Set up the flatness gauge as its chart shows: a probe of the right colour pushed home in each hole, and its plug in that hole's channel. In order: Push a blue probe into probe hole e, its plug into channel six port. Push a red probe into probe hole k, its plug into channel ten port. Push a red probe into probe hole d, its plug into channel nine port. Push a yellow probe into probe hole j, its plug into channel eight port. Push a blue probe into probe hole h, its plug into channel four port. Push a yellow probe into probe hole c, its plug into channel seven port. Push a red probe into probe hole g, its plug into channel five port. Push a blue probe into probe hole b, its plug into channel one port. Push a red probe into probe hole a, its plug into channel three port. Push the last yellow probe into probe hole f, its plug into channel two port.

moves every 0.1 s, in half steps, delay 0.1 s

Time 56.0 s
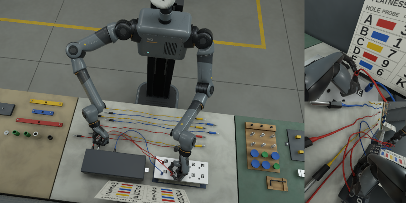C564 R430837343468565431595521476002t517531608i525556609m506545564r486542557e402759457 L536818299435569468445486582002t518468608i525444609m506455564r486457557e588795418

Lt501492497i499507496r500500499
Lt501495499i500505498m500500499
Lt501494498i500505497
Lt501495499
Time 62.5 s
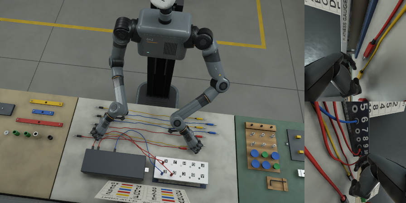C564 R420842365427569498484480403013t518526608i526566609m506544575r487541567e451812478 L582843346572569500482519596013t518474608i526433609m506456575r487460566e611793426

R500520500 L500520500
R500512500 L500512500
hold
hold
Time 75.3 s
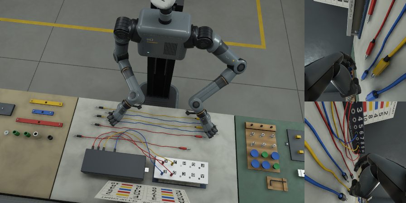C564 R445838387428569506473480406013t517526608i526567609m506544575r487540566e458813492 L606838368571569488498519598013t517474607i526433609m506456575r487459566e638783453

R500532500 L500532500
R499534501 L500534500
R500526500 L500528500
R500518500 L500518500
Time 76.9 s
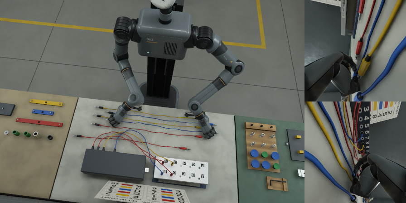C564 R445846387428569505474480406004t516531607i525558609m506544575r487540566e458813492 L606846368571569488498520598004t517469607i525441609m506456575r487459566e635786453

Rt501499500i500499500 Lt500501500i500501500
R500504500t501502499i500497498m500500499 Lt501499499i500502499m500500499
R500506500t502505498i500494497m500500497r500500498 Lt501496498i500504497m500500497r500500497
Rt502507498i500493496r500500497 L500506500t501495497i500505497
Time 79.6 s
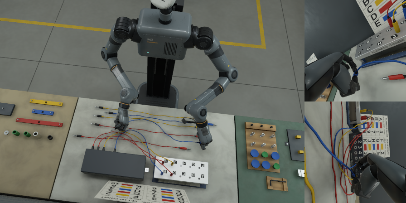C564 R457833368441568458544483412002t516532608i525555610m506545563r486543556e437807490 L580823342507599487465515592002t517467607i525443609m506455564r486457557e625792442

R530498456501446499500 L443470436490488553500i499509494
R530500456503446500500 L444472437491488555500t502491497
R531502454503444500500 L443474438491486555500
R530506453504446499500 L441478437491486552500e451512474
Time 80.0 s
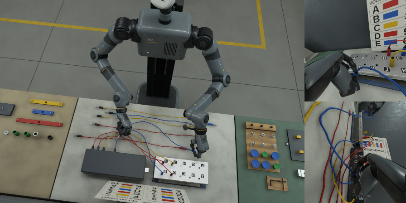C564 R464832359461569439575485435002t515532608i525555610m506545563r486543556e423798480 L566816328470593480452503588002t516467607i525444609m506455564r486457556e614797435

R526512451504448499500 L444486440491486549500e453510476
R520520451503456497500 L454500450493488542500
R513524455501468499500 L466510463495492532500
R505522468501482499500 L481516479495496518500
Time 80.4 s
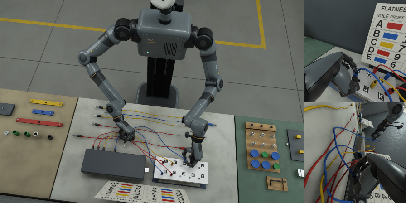C564 R470835348485570431593486466002t515532608i525555610m506545563r486543556e412782462 L553813315441576472445489583002t516467607i525444609m506455564r486457556e604799430

R501518480500492500500 L492516491497498508500
R499510493t503509497i499491495 Lt502493497
Rt503506498i500494497 Lt502496498i499506496
Lt502497499i499505497
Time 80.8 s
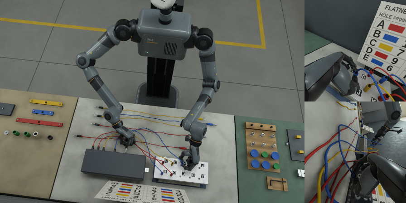C564 R471839343491570430596486474002t515532608i525555610m506545563r486543556e412778455 L550815312435570469445485582002t516467607i525444609m506455564r486457556e600800430

Rm500500501 Lr500500501
Rr500500501
hold
L501500501
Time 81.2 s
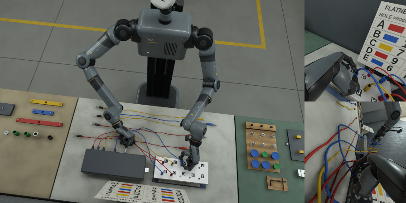C564 R471839343491570430595486474002t516532608i525555610m506545564r486543556e412778455 L550815312435570469445485582002t517468607i525444609m506455564r486457557e600800430

hold
hold
hold
R500496494504500499500 L501502499500498500500
R500492492r500500499 L501506499
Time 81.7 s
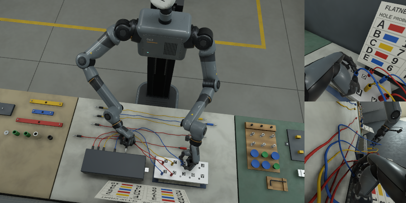C564 R471839343491570430595486474002t516532608i525555610m506545564r486543557e412778455 L551815313435570469445485582002t517468607i525444609m506455564r486457557e600801430

R499494487504500499500t501507497i499493496m500500499 L500512497
R499498484 L500516500
R499498484 L500514500
R499500490t502508497i499492495 L500510500
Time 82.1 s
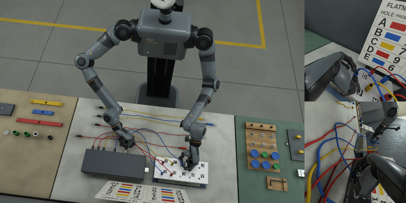C564 R471837340491573432595486473002t516532608i525555610m506545563r486543556e411775450 L551818312436570469444485582002t517468607i525444609m506455564r486457557e600801430

hold
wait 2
L500502500
hold
Rt502506497i500493496 L500504500
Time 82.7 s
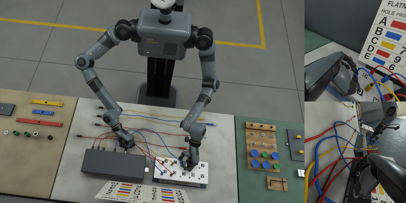C564 R471837339491572432595486473002t516532608i525555610m506545563r486543556e412774449 L551819312436570469444485582002t517468607i525444609m506455564r486457557e600801430

Rt502506498i500494497
Rm500500501 Lt501495499
Rr500500501 Li499506496
Lt501493498i499507495
R500500497t502507497i500493496 Lt502491497i499510494
R500498494496500501500t502510496i499490494 L500506500t503484493i499515490m500500501
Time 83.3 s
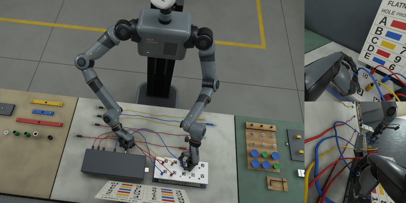C564 R471837339491572432595486473002t516532608i525555610m506545564r486543557e412774449 L551819312436570469444485582002t517468607i525444609m506455564r486457557e600801430

R500498489493500501500t502512495i499488493 L500510500t504478489i498520485
R499500487493500501500i499488492 L499512501
R499498484492500500500t503514494i499487492r500500499 L500514500t504478488i498521484m500500499
R498500483490500501500t503516492i499485490 L500514497
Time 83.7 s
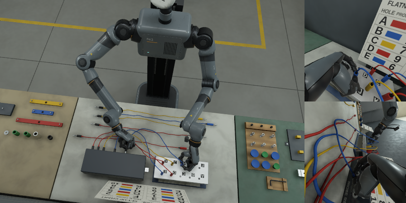C564 R471837338491570429595486474002t516532608i525555610m506545564r486543557e413776450 L550819312436570468444485582002t516467607i525444609m506455564r486457557e599801431

R499502484491500503500t504518491i499483488m500500499 L500512497r500500499
R500500489t504520489i499481486 L501510499
R500498489497500500500t504522488i498480485 L503512497
Rt505524486i498478483 L502512496
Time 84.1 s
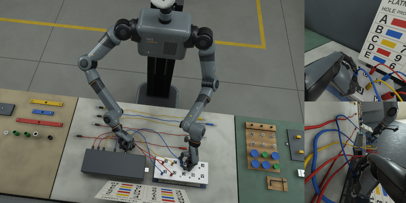C564 R471837336490566426596485474002t516532608i525555610m506545564r486543556e415780451 L550821312435570468444485582001t516467607i525444609m506455563r486457557e599802431

R499500487
L502512496503498500500
hold
hold
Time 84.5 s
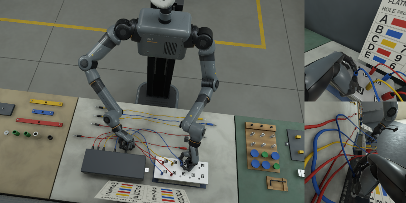C564 R471837336491566425596485475002t516532608i525555610m506545563r486543556e415780451 L550821312435570468444485582001t516467607i525444609m506455563r486457556e599802431

R501500486 L500514497
R499500482 L500518497
R498500480 L502520496
R498500477 L500524494
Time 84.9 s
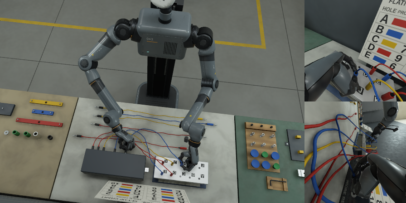C564 R471837336491566425596485475002t516532608i525555610m506545563r486543556e415780451 L550821312435569468444485581001t516467607i525444609m506455563r486457556e599802431

R498500474 L500528494
R498502472 L500530494
R498502474 L502528496
R499500479 L502526496t506478490i498521483
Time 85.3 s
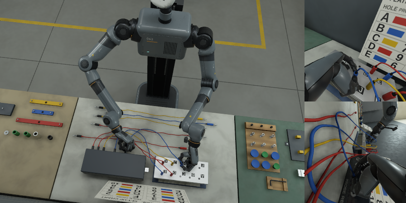C564 R470837334491566425596485475002t516532608i525555610m506545563r486543556e416780449 L550822312435569468444485581001t516467607i525444609m506455563r486457556e598802431

R498500480 L502528496
R499500479 L500530494
hold
Lt505478488i498521485
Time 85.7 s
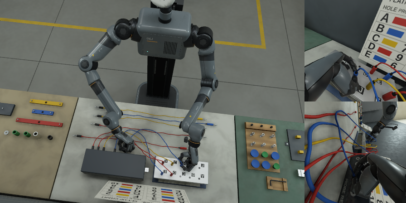C564 R470837333491566425596485475002t516532608i525555610m506545563r486543556e416779448 L550822312435569467444486581001t516467607i525444609m506455563r486457556e598802431

L500530497504500499500
hold
Rt504519491i499483488 Lt504483492i499516489
R499500484t501507498i499493497 L502524496t501494498i499506497
R502496493t500499500i500501500 L506514497t500501500i500499500
R501488510500502500500t500498500 L513500505504500496500t500502500
R499480531500506500500t500498500i500503500 L522480515502502493500t500502500i500498500
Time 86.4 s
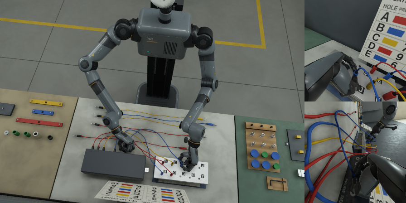C564 R470837333491566425596485475002t517532608i525555610m506545563r486543556e416779449 L550823312435569468444485581002t516467607i525443609m506455563r486457556e598802431

R489472556501516499500t500497500i500503500 L530466538501506483500t500502500i500497500e539492516
R479468571500526497500t500494500i501509500m500499504r500499504 L536468559502508473500t501506500i501492500m500501503r500501503e549490523
R466476578499538499500t500493500i501510499m500498507r500499505 L537484575506510462500t501506501i501492500m500501507r500502506e553492530
R455486578499546499500t501497499m500499508r500499505 L538500582509512454500t501503501m500502507r500502508e553492533
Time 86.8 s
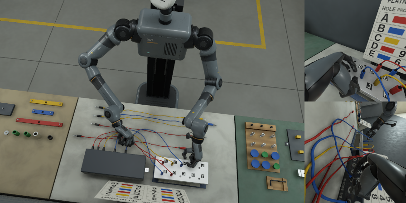C564 R468832343484566427592484465008t516528608i525559610m506545564r486542557e414785462 L557819319444578472445490583007t516471607i525440609m506455564r486458557e606801435

R449494575499552499500t501500499i500503499m500500507r500499506 L537512583510512449500m500500507e550490536
R449498575499554499500t501502500m500500505r500499505 L534514583509514448500m500500505r500500504e545486534
R449502577499554499500m500500503r500499504 L531518586509514448500r500500503e544484533
R448504576499552499500e579540591 L529520587509514448500m500500502
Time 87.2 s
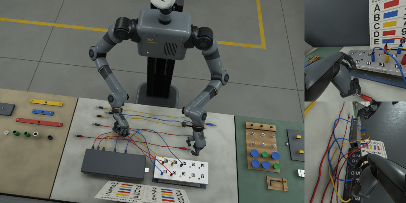C564 R458830360460567437574482435013t517525607i526567609m506544573r487541564e424799487 L566821337473594480451505587012t517474608i526434609m506457573r487460564e616799442

R449506575499554499500r500500501 L529522587509514448500
R451506573500552500500 L528522586509514448500
R452506572501552499500m500500501 L528522586509512448500
R453506573500552497500 L528522586509512448500
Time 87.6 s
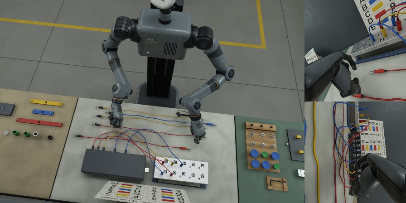C564 R446831377441567455545481413012t518526608i526567609m506544574r487540566e441806505 L573825356508599486464516592012t517474608i526434609m506457574r487460567e625796449

R453506573499552499500 L528524586509514448500e529478519
R453508573500552500500 L528526586509514448500e526478517
R454512570501552499500 L528528583510512449500e521484516
R458516566501548499500e535496520 L527530579509512451500e512490516
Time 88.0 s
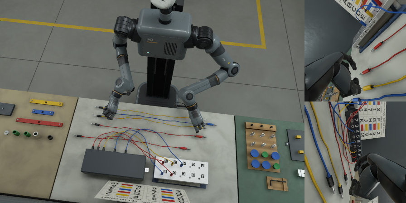C564 R436832394430568480509480402012t518526608i526567609m506543575r487540566e457807515 L581830375543589488481522596012t517474608i526434609m506457574r487460567e631792454

R464520558500542500500e508494514 L522530567507510458500e508494514
R470522547500534500500e500496508 L515530554507508466500e504498510
R482522528501522499500 L510526534505504479500
R492518512501510499500 L506522516503502489500
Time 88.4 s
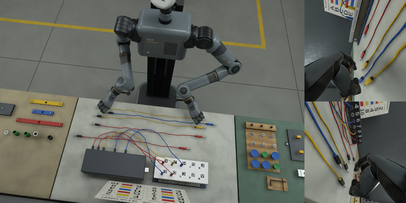C564 R428836408428569502479480404012t518526608i526567609m506543575r487540566e461806519 L587835389567573488495521598012t517474608i526434609m506457575r487460567e633790457

R498510504500504500500 L503512506
R501504501
hold
L500500500
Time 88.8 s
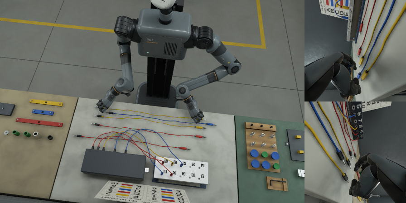C564 R427838409428569505474480406012t518526608i526567609m506543575r487540566e462806519 L588838392571570488497520598012t517474608i526434609m506457574r487460567e633790458

hold
hold
R500510500 L500512500
R499524499 L500524500
R499532499 L499532499
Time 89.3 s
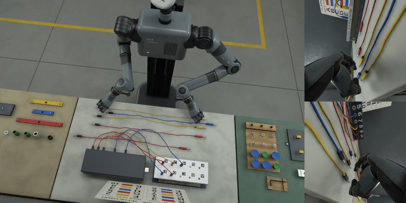C564 R427838409428569505474480406012t518526608i526567609m506543575r487540566e462806519 L588838392571570488497520598012t517474608i526434609m506457574r487460567e633791458

R499534499500498500500 L499534499
R500528500 L500526500
R500518500 L500516500
L500508500
